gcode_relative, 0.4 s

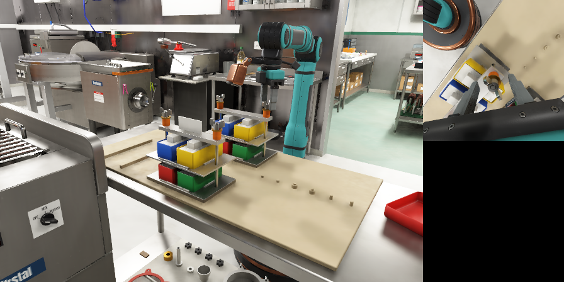R 523 -68 222, 0 -1 -100, 79 61 0, 57. Base. Camera 1561 106 465, -88 -32 -34, -35 94 1

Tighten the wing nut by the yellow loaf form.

G91 G1 X4.3 Y-19.5 Z13.5 A0.1 B0.0 C11.6 S47.8
